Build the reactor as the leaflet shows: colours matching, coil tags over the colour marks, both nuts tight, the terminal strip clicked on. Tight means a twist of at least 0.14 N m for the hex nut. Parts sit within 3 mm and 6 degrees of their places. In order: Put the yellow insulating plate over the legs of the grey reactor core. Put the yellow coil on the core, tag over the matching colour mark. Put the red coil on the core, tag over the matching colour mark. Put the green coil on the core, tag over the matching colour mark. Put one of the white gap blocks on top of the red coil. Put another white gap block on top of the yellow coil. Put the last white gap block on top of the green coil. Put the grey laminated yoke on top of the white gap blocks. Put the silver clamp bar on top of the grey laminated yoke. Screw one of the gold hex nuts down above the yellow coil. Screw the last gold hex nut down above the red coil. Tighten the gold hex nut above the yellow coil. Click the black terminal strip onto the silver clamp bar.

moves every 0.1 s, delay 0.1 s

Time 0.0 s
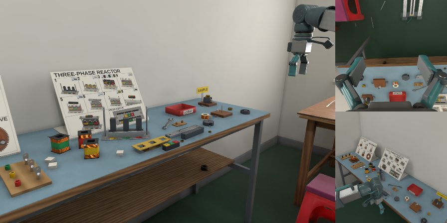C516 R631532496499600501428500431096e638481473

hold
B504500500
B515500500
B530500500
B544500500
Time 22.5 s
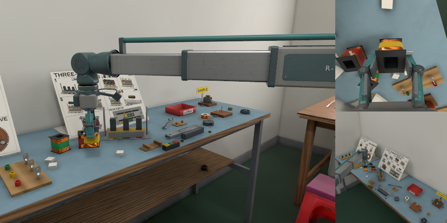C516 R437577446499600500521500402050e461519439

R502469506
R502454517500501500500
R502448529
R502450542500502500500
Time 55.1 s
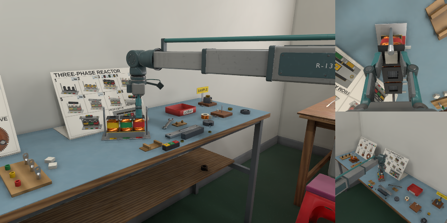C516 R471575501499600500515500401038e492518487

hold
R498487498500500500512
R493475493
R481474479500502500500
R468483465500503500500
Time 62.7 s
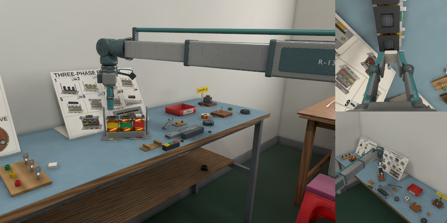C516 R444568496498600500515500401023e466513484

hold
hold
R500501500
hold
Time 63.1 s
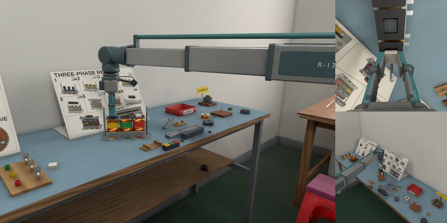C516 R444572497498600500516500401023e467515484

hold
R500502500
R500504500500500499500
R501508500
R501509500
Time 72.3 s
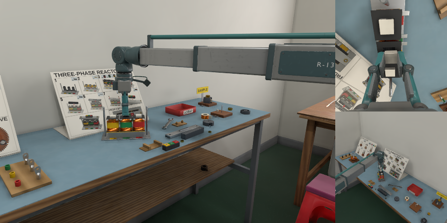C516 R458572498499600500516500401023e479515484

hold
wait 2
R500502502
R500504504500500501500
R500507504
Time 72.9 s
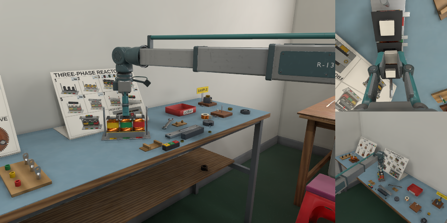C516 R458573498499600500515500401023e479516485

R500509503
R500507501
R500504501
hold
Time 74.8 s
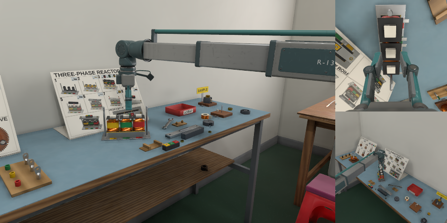C516 R465562499498600500521500402035e488505485

R567490506500484500500
R569499506500483499500
R570506505500482499500
R570511504500482499500
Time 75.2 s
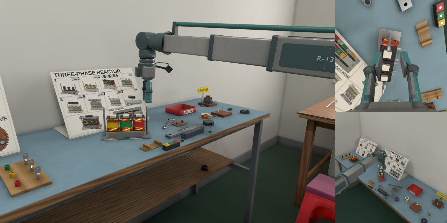C516 R486559501498600499538500407035e509504486

R569518504500481499500
R568524505500481499500
R566531505500482500500
R564536505501483500500
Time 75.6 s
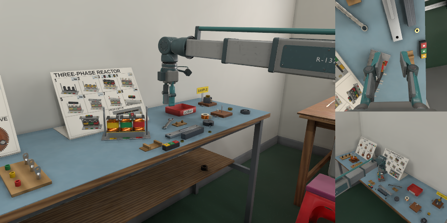C516 R509565503499600499557500418035e530510486

R558541504501485500500
R550544503501488499500
R535543503500490499500
R522539503500493499500
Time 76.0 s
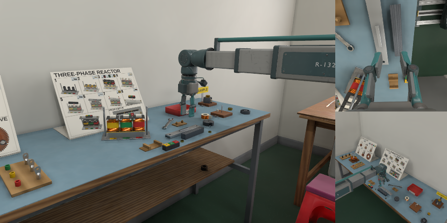C516 R527578504499600500569500428035e545522486

R511527502
R505515501500498500500
hold
hold
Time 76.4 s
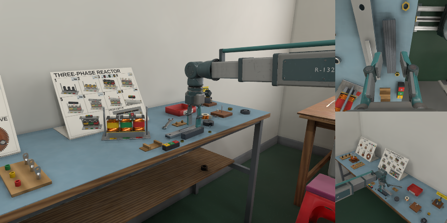C516 R531586504500600499573500432035e548527486

hold
R499509498
R499517497
R498523498
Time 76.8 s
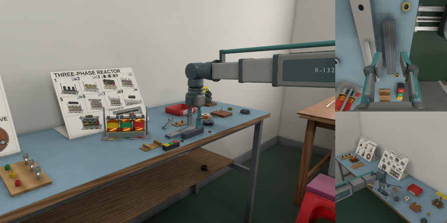C516 R531589504499600499573500432035e548529486

R498522499
R498517501
R499511501500500500494
R498505501
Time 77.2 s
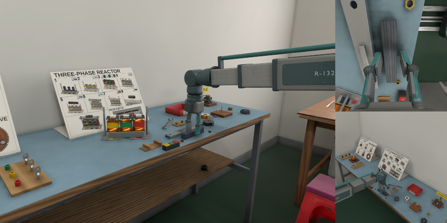C516 R530595504500600499573500432035e547535486

R498502501
R498500501500500500504
R499500501500500500482
hold
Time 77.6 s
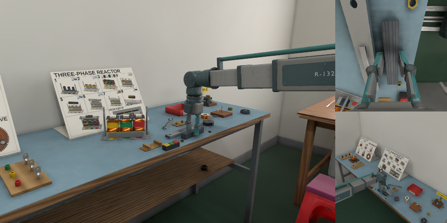C516 R530595504500600499573500432024e547535486

hold
hold
hold
hold
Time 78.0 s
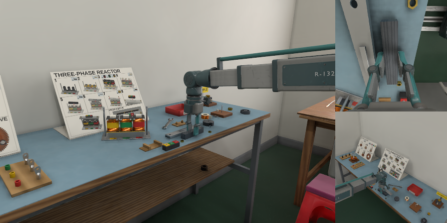C516 R530595504500600499573500432024e546535486

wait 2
R500491500
R500481500
R501468499
R501462499
R501469499
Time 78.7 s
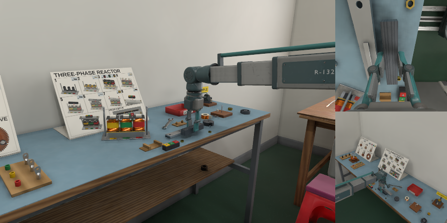C516 R530588504499600499573500432024e547528486

R500481499
hold
R500496500
hold
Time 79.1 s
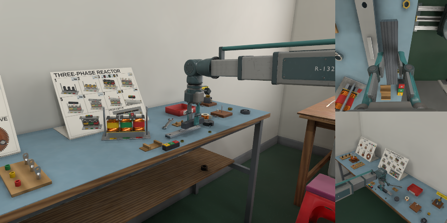C516 R530584504500600499573500432024e547525486

hold
R495485499500502500500
R489472498500504500500
R477459498500507500500
R467454497500509500500
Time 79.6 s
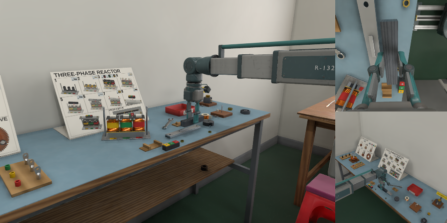C516 R528579504500600499571500430024e544519486

R456454496500511500500
R449456494500512500500
R445461494500514500500
R442464495500515500500
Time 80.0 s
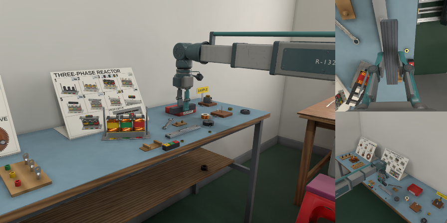C516 R514564503500600499562500421024e530507485

R440468496500516500500
R439470496500516501500
R437474495500516501500
R435478495500516501500
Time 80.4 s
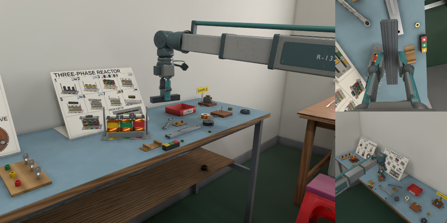C516 R494554501500600500547500412024e511499485

R433487495500516500500
R433497496500515500500
R437511496500514500500
R444524496500513501500
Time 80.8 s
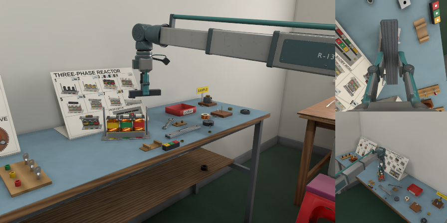C516 R473551500500600500530500405024e491497486

R458535496500511501500
R472541496500509500500
R485538498500507500500
R493532500
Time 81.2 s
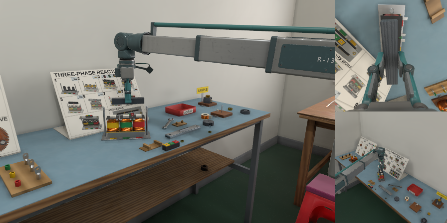C516 R459563499499600500518500402024e480508485

R497520501
R499509500500501500500
hold
hold
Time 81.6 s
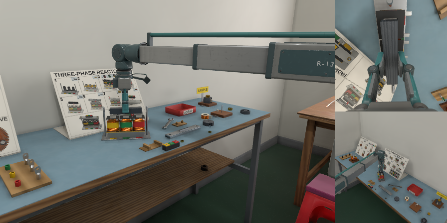C516 R458570499499600500516500401024e479513485

hold
R500500500
R500501499500500501500
R499503499
R499504500
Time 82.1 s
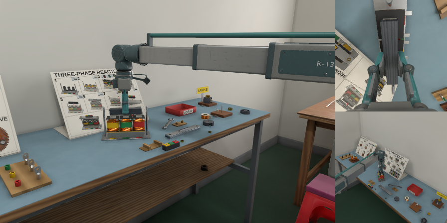C516 R458571499499600500515500401024e479514485

hold
R500501500
hold
hold
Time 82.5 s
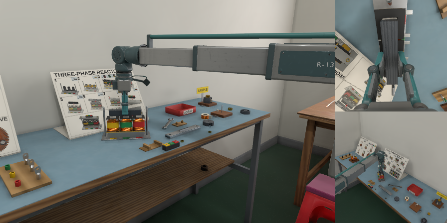C516 R457572499499600500515500401024e479515485

R500501500500500500515
R500501500500500500514
hold
hold
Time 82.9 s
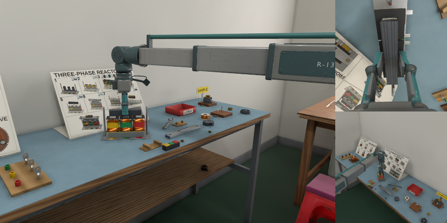C516 R457572499499600500515500401038e478515485

hold
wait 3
R501486500
R503473500500500500521
R516461502500497500500
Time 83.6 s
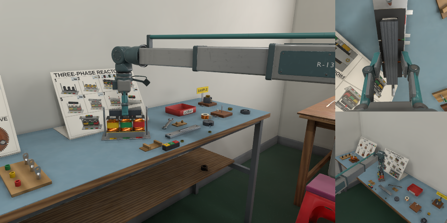C516 R457570499499600500515500401038e479512485

R531459505500494500500
R548468509500490500500
R558482511500487500500
R564496512500485500500
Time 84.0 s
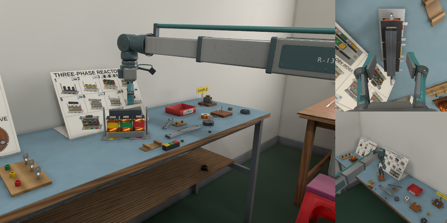C516 R468558501499600500523500403059e491502487

R565505512500484500500
R564511513500483500500
R563516514500482500500
R562522514500481499500
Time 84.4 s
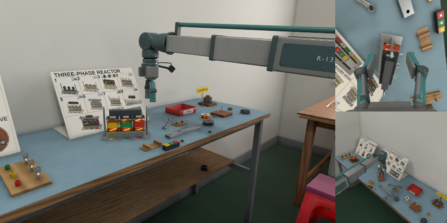C516 R489560505498600500540500408059e511505489

R561526514500482499500
R558532513501482499500
R554537512501484500500
R546542510500485500500
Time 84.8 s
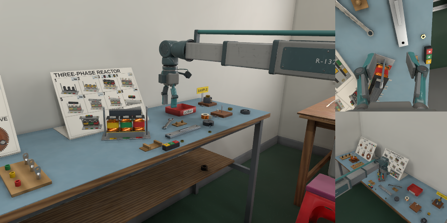C516 R508568509499600499558500419059e529513492

R536543509500488500500
R524542507500490499500
R514537505500493499500
R507525503
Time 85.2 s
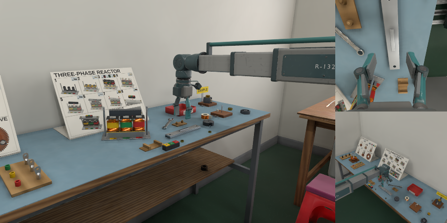C516 R520582512499600499569500427059e537525494

hold
hold
hold
hold
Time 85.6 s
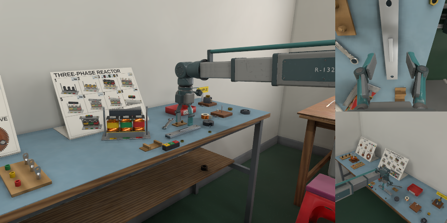C516 R521587513500600499570500429059e538528494

R499510500
R499520500
R499526500
R500525500
R500518500
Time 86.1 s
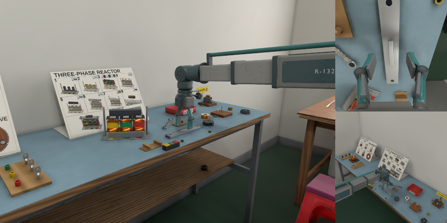C516 R521593513500600499570499429059e537534494

R500512500
hold
hold
hold
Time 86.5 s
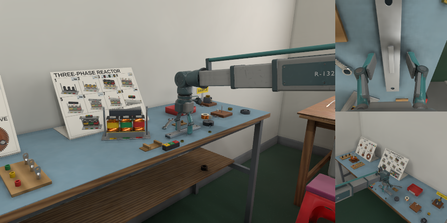C516 R521597513500600499570500429059e537536494

R500500500500500500461
hold
hold
hold
hold
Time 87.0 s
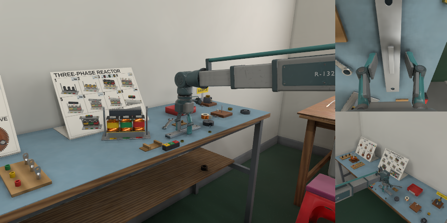C516 R521597513500600499570500429042e537536494

hold
hold
hold
hold
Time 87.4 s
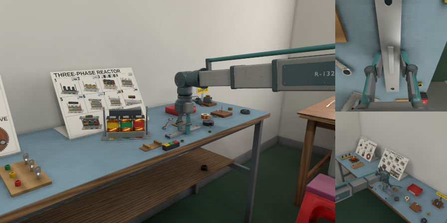C516 R521597513500600499570499429033e537536494

hold
R500490500
R500480499
R500469499
R500464498
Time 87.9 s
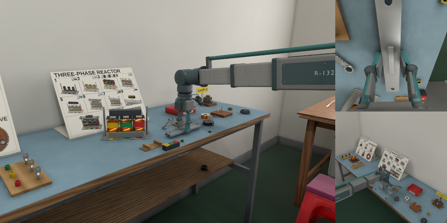C516 R521592512500600499570500429033e537532494

R500472499
R500483499
hold
R500497500
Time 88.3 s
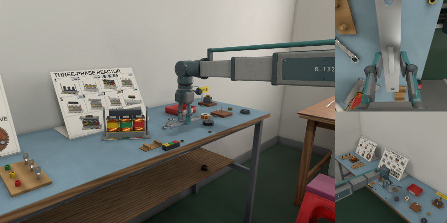C516 R521585512500600499570500429033e538526494

hold
hold
R499484501500502500500
R496469501500504500500
R489453499501507500500
